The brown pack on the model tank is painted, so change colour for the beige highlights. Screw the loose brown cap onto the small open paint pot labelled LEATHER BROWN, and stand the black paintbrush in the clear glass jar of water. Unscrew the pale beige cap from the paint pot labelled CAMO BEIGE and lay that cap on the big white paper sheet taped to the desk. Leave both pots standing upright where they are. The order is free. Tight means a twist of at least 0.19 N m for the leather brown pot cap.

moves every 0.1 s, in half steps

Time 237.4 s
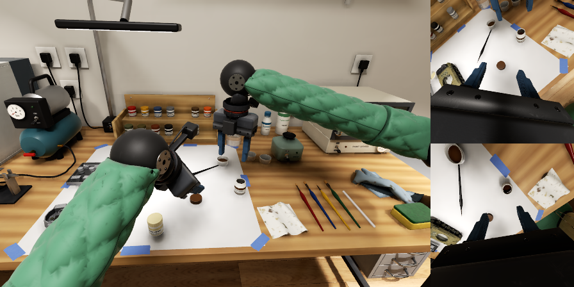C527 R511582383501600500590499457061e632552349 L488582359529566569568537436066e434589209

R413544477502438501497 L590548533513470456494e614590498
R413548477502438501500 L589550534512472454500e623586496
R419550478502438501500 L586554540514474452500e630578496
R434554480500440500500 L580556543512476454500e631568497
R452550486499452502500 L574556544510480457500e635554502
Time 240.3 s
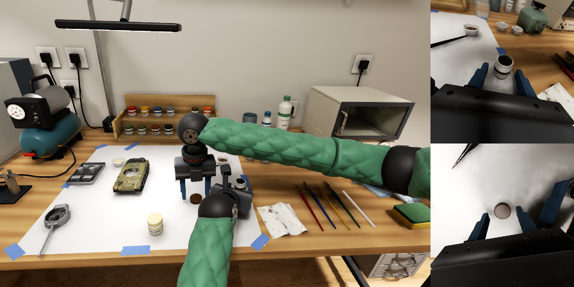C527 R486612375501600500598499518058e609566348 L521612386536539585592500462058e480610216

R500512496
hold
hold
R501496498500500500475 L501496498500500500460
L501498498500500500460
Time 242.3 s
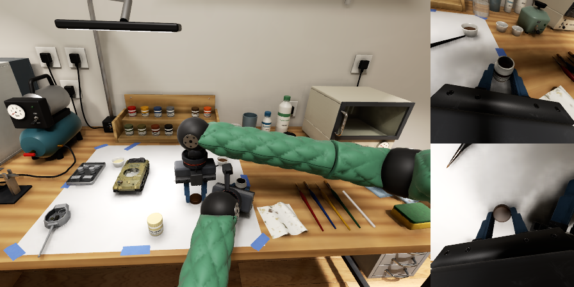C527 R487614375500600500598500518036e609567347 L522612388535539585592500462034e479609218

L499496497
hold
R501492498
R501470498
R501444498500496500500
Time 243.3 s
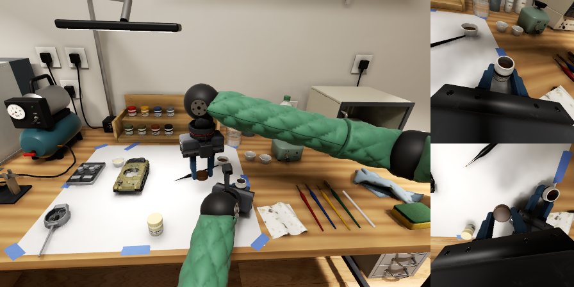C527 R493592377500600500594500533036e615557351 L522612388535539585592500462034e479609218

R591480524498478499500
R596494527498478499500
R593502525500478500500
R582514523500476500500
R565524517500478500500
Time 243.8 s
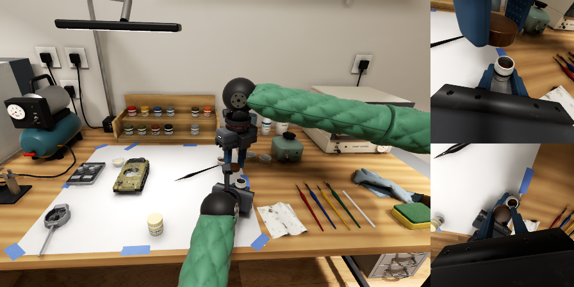C527 R517591384500600500585500552036e637546349 L522612388535539585592500462034e479609218

R539530510500486500500
R518528504
R504516498 L499496497
hold
hold
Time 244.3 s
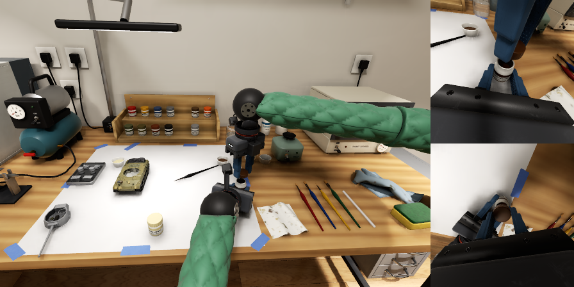C527 R522598386500600500582500557036e642545348 L522612388535539585592500462034e479609218

hold
R501496498 L502496497
hold
hold
hold
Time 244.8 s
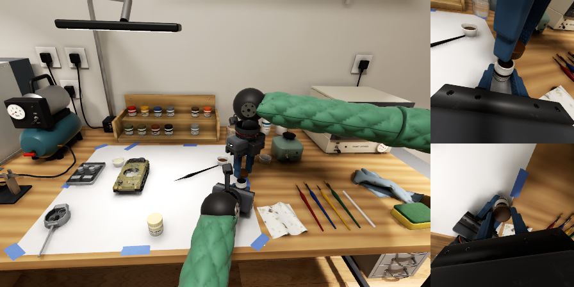C527 R522598386500600500582500557036e642545348 L522612388535539585592500462034e479609218

R499508497
R499520494
R499526494
R499524497
R501518498
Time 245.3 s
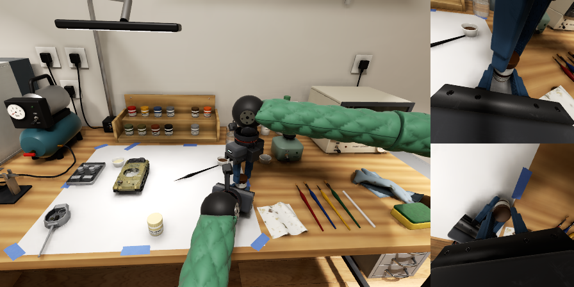C527 R522603386500600500582500557036e642547347 L522612388535539585592500462034e479609218

R501512498 L499496497
R499508497
R499502497500504500500
R499500497500526500500
R499500497500554500500
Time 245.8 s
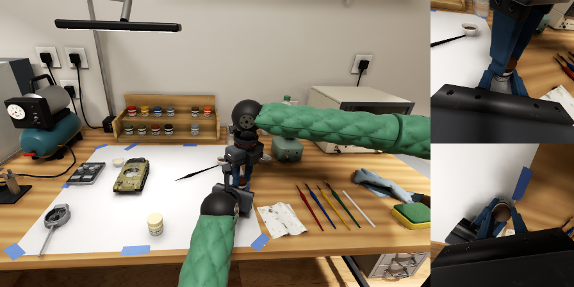C527 R522605386500600500586500551036e642548347 L522612388535539585592500462034e479609218

R499500497502580501500
R499500497502598501500
R499500497500606500500
R498500499500608500500
R497500498502606501500
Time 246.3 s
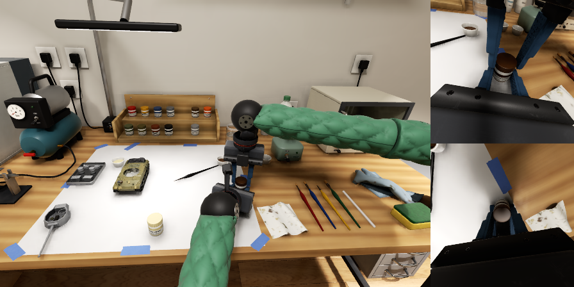C527 R521605386501600500595499469036e641552346 L522612388535539585592500462034e479609218

R498500499502606501500
R498500499500608500500
R498500499500606500500
R498500499502606501500
R498500499502610501500
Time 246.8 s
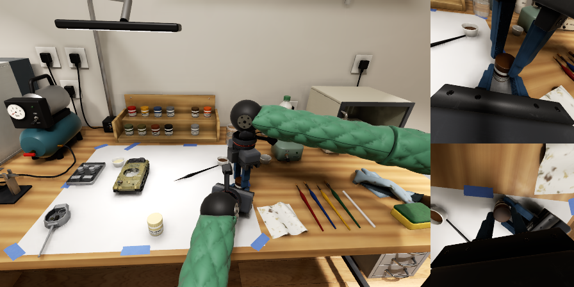C527 R521605386501600500529500404036e639558344 L522612388535539585592500462034e479609218

R500500500502608501500
R500498500502608501500
R500498500502608501500
R500498500502608501500
R501500498502606501500
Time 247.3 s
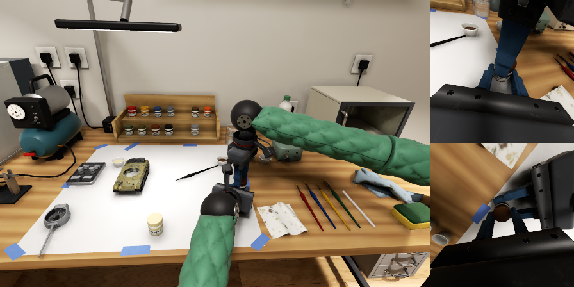C527 R521605386500600500438500421036e638565341 L522612388535539585592500462034e479609218

R501498498502608501500
R501498498500606500500
R501498498500610500500
R501500498502610501500
R501498498502608501500
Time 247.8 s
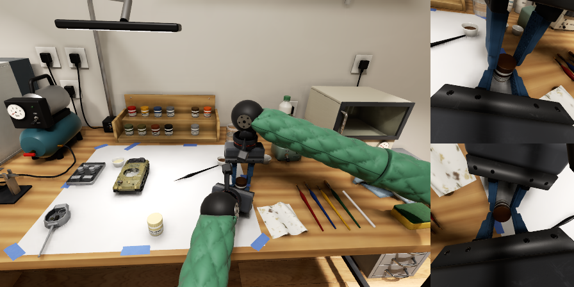C527 R521606386500600500400500507036e634575336 L522612388535539585592500462034e479609218

R501498498502606501500
R502498497500608500500e473544479
R502498497500602500500e493504500
R501498498502596501500e515462521
R501498498502576501500e516456524
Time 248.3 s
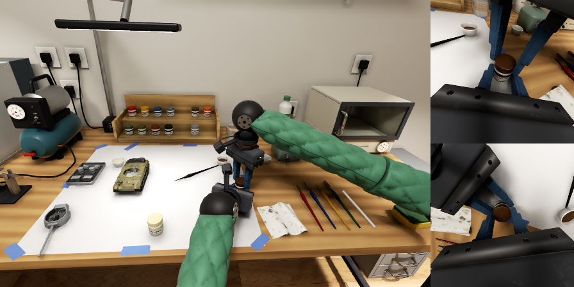C527 R522606386500600500445500584036e634578335 L522612388536539585592500461034e478608218

R501498498500552500500
R499498497500530500500 L499494497
hold
R499498497502506501500
hold
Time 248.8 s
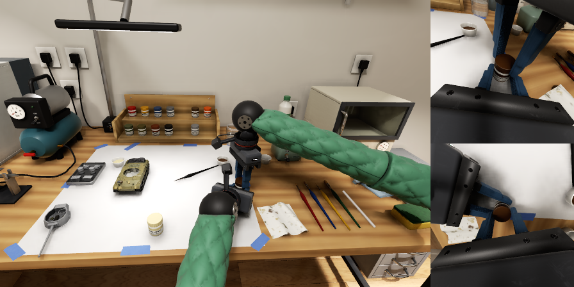C527 R522606386500600500466500594036e635576336 L522612388537539584592500460034e478608218

R498498499502504501522 L499494497500496500524
hold
hold
R500500493
hold
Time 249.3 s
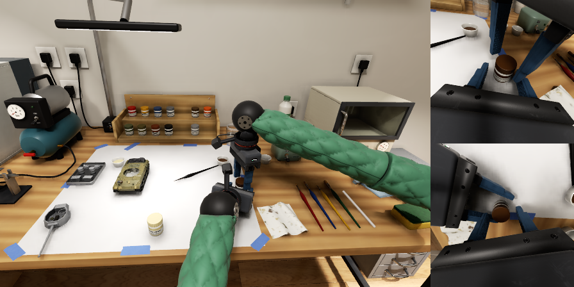C527 R522606386500600500467500594058e634576335 L522612388536539585592500461058e479609218

hold
R499492497500500500500 L499492497
R498472496e494482513 L497472486
R491450492e497458527 L489450472e504506493
R472442478e481462531 L474436455e505516480
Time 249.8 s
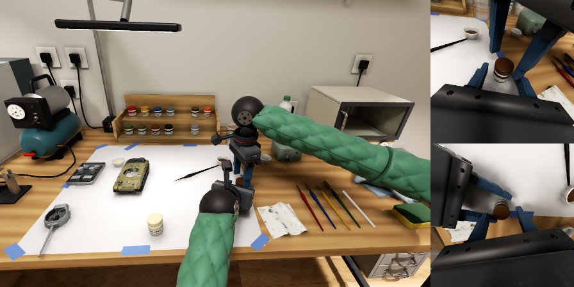C527 R521601386500600500467500594058e635571338 L521607385535539585592500462058e479610216

R447452460e462472531 L458438443e497522470
R429472448500498500500e443494523 L437458435500496500500e510532457
R422486447500494500500e432516512 L423480431500492500500e514536447
R420498443e423532502 L419494430500490500500e528540444
R420496443499494502500e428514509 L416494431502490501500e524536447
